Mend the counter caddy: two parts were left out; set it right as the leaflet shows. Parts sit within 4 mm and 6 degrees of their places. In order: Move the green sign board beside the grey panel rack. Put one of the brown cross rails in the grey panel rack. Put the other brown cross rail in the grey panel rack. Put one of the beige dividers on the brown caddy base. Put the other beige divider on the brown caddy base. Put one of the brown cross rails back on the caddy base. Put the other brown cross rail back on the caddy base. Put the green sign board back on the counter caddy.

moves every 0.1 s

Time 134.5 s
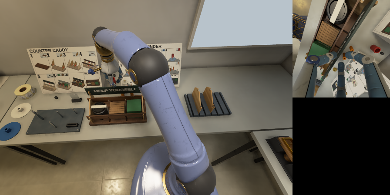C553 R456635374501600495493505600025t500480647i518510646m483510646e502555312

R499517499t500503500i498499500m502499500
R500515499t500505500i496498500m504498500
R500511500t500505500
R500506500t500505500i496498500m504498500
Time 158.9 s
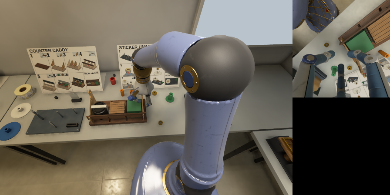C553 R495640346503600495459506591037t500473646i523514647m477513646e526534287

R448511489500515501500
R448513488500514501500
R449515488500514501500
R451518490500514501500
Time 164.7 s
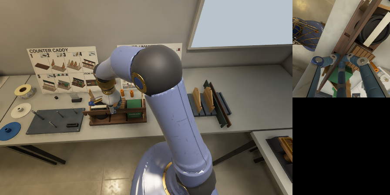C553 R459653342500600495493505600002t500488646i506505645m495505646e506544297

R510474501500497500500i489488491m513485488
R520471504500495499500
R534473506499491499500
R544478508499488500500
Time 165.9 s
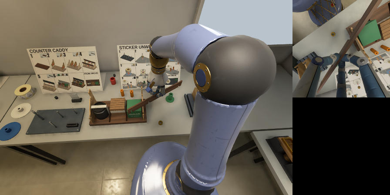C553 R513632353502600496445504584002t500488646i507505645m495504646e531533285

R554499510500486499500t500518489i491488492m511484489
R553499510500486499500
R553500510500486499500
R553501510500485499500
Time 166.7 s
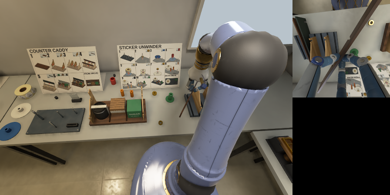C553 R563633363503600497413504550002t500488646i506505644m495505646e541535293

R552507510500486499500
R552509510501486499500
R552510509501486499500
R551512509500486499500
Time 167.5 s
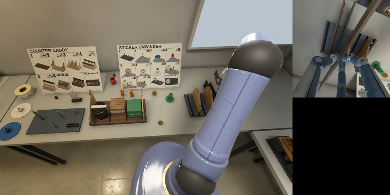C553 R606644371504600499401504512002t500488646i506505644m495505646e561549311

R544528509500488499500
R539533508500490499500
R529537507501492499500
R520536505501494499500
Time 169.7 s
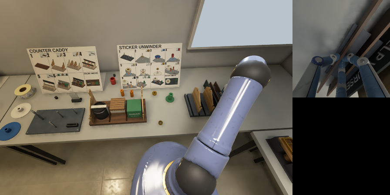C553 R626676376505600499400505494002t500488647i506505644m495505646e578571323

R500499500t500499500i501500500m499500500
R500498500t500499500i501501500m499501500
Rt500499500i502501500m499501500
R500498500t500499499m498501499
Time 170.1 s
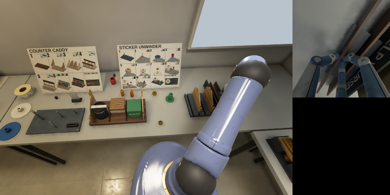C553 R626676376505600499400505494007t500485647i508506645m493506646e578571323

R500497500t500496499i504502500m495502500
R500495500i505502501m492503501
R500492500t500498500i505502501
R500488500i504501501
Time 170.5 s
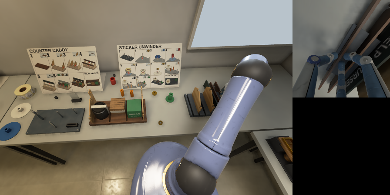C553 R626673376506600499400505494018t500482646i513508646m486509647e578570322

R498483500t500498500i505502501m496501500
R492475500m497501500
R484468501
R475466503t500499500
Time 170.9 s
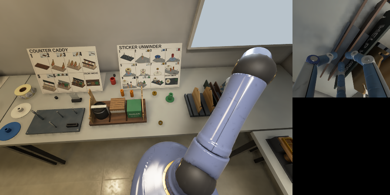C553 R621661376506600500400506494024t500480646i517510647m483510647e574563319

R468468504500500501500
R463471504
R462475505
R464482505500500500500
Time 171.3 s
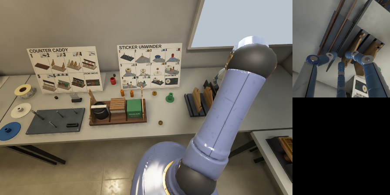C553 R605649378506600500400506494025t500480646i517510647m483510647e564554315

R469491504
R479501502e488496501
R488508501e493500504
R495507501
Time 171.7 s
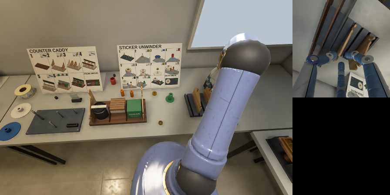C553 R597650379506600500400506494025t500480646i517510647m483510647e558551315

hold
hold
R501508499
R501516499t500502501i498499500m503498500
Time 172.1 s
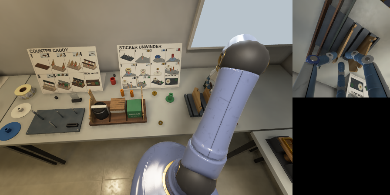C553 R597653378505600500400505494024t500480646i517510647m483510647e559552315

R501518500t500504501i496497500m505497500
R500515500t500505500
R500509500t500506500i496497500m505497500
Rt500506500i495498500m505497500
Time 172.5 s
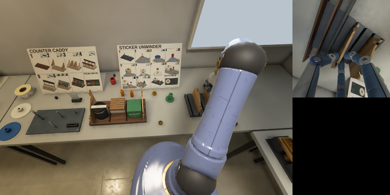C553 R597658379505600500400505494013t500486647i513507647m488507647e560554317

Rt500505500i495498500m505497500
Rt500500499i495497500m506497500
Ri500499499m506496499
Rt500504499i498498499m503497498
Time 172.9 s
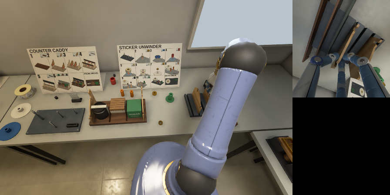C553 R597658379505600500400505494007t500486647i510506647m493505648e560554317

Rt500511496i491494494m509494493
Rt500516493i484490490m515490489
Rt500519490i481488487m518487486
R500498500
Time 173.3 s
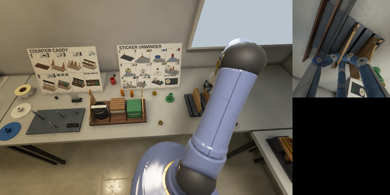C553 R597658378505600500400505494002t500489647i506505645m495505646e560554317

R500492500
R500485500i484488488
R500482500i483489487m516487487
R500484500
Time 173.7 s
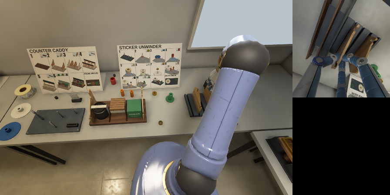C553 R597652379506600500400506494002t500489647i506505645m495505646e559552316

R500491500
Rm518488486
R500499500
hold
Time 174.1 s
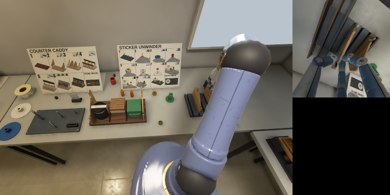C553 R597651379505600500400505494002t500489647i506505645m495505646e559551315

R500498500t500517490
R499490500
R497480499
R492470498
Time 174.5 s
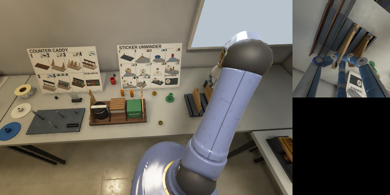C553 R597646379506600500400506494002t500489647i506505645m495505646e558550313

R486463498
R477460497
R468460496
R462465495
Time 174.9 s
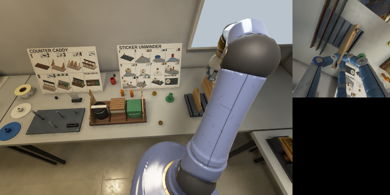C553 R585627377506600501400506494002t500489647i506505645m495505646e552543306

R458470495
R454475495
R452479495
R450482495
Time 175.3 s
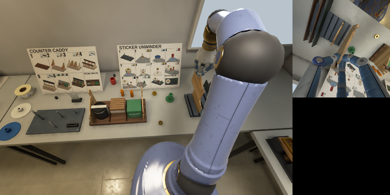C553 R565617375506600500400506494002t500489647i506505645m495505646e544537297

R450485494
R449488494499500500500
R449490494t500513493i483491489
R448493494
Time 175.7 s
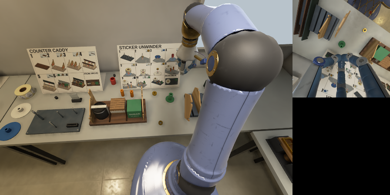C553 R542612372507600500400507494000t500493645i506503644m495503645e538535292

R448495494t500501502i499500503m501499502
R448497494t500502502i499500502
R448498494t500504501i497499501
R448500494t500508496i491495495m509494495
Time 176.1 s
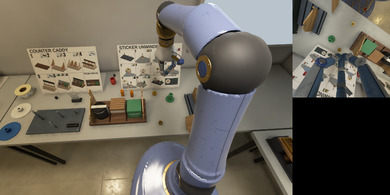C553 R522610369507600500400507494000t500492648i507504648m494504648e533534290

R453502495t500506497i493496497m507496496
R473502497m506496497
Rt500506497i493496496m507496496
Ri493496496m506496496
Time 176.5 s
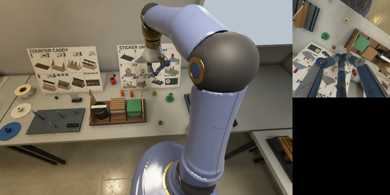C553 R509611367507600499400507494000t500493648i506504648m494504648e530535292

hold
Ri494496496
R500500500
hold
R504501499t500503498i496497497m504497497
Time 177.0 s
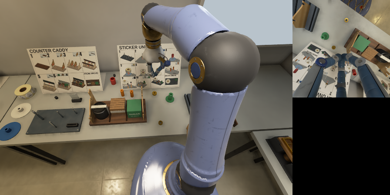C553 R509611367507600500400507494000t500493648i507504647m494504648e530535291

R512504495t500493499i505502499m495502499
R521507491t500483499i516509499m483508499
R530510487500500501500t500480500i520511500m480511500
R538512483t500484500
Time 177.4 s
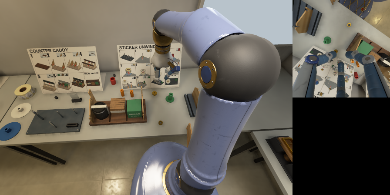C553 R520615363505600500400505494034t500475647i522512646m479512647e533533287

R544514481500500501500i508505500
R545515480
R546515480500500501500m499501500
R546515480
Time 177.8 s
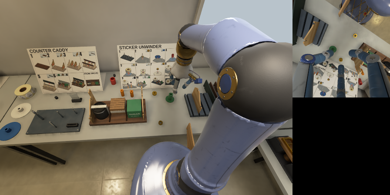C553 R540622354503600500400503494045t500470647i526515646m473515647e537531278

R545516479499500500500
R545515480499500501500
R546515480
R546515480500500500500
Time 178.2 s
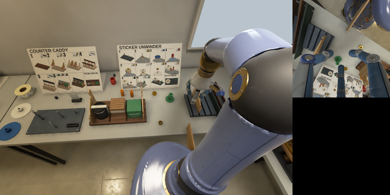C553 R560629345501600500400501494045t500470647i526515646m473515647e539530275

R546515480500500500500
R544514481
R539513482500501500500
R531511486
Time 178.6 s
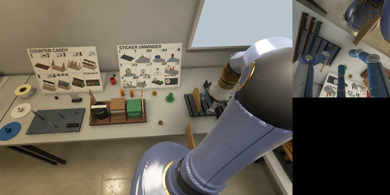C553 R578635337500600500400500494045t500470647i526515646m473515647e543531276

R523508490500500500500
R514505494
hold
R501500500
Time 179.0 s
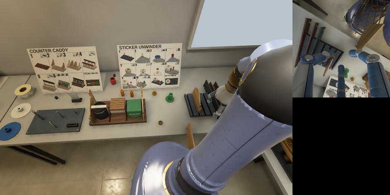C553 R583637335499600500400499494045t500470647i526515646m473515647e544531277

hold
hold
R497502501497500500500
R493505502493500499500
R490509503490500499500
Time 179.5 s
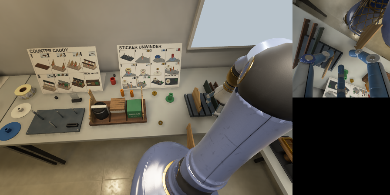C553 R582638335500600495400500494045t500470647i526515646m473515647e545532280

R487511503487501499500
R485513503485501499500
R484515504484501499500
R483516504483501499500
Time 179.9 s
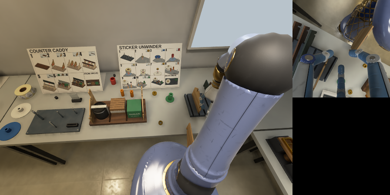C553 R576643335502596474400501495045t500470647i526515646m473515647e545535292

R483515504483500499500
R483515504483500499500
R483516503483501499500
R483516503483501499500
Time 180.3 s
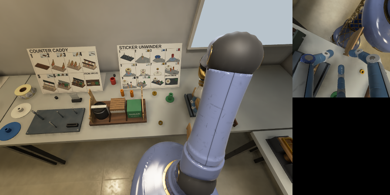C553 R568650336503586449400502496045t500470647i527515646m473515647e545544309

R483516504483501499500
R483516503483501499500
R484516503484501499500
R486514503485500499500
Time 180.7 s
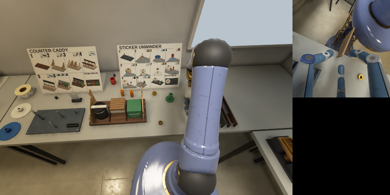C553 R562655337504572431400503497045t500470647i527515646m473515647e542556324

R487512502487500499500
R490509501491501499500
R494506501494501500500
R497503500
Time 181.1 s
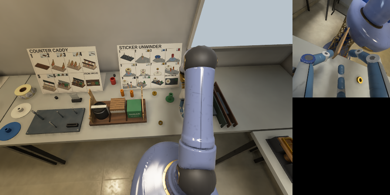C553 R557660337505558419400504497045t500470647i527515646m473515647e541566332

R499501500499500500500
hold
hold
hold
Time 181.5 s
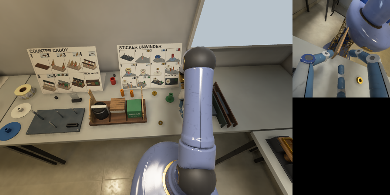C553 R556660337505557418400504497045t500470647i527515646m473515647e541566332

R502504494499500499500t500503500i498499500m503498500
R503509487t500505500i496498500m504498500
R502511484499500499500t500502500i498499500m504498499
R502511484t500509497i489494496m512493495
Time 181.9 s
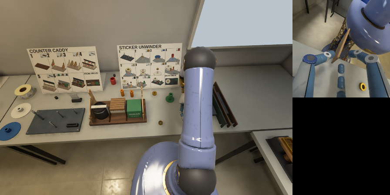C553 R557664331506556417400505497037t500473647i524513646m477513646e541566333

R501511484t500502499i499499499m503499499
R501511483t500507498i492496497m508495497
R501511484t500497501i503502502m495503502e497499500
R501511484
